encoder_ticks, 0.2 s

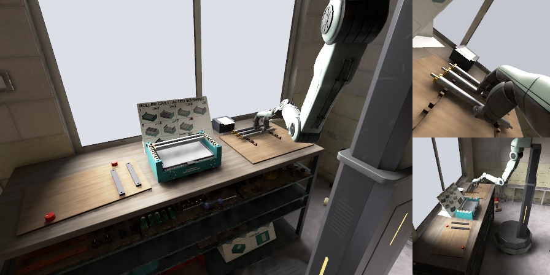R joints 30 18 75 33 -52 -45, 688 -219 64, 24 2 -97, 97 7 24, 31, tips 19 31 148, 31 81 150, 8 81 150, -14 49 79. Torso joints 697. Base. Camera -350 574 633, 83 -34 -44, -38 -92 -1
2390,2248,2907,2428,1452,1539,31,19,31,148,31,81,150,8,81,150,-14,49,79,697,0,0,2048

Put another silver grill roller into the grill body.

2387,2252,2895,2429,1460,1536,31,19,31,148,31,80,150,8,81,150,-14,49,79,697,0,0,2048
